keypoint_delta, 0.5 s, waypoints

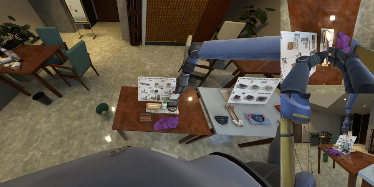R 326 649 511, -1 100 -6, -3 -6 -100, 0, tips 0 -8 176, 15 10 178, -15 10 178. Base. Camera 1740, 0 80 60, 100 1 0

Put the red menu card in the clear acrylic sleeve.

R531506513502501507501501498t500521489i500484493m500484493 B500500500
